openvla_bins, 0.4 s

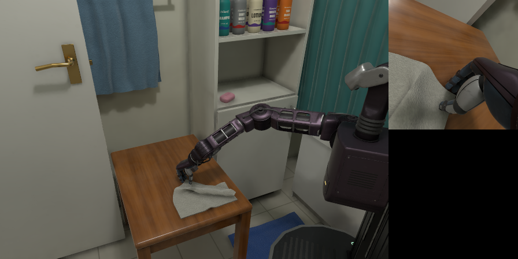R -42 221 1208, 5 88 47, -89 -18 43, 23, tips 12 12 105, 18 47 106, 4 49 105, -10 46 103, -23 49 92. Camera 1299, -2 -87 -49

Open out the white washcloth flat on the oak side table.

128 128 128 128 128 128 10 128 128 128 128 125 127 128 123 128 128 124 128 128 123 128
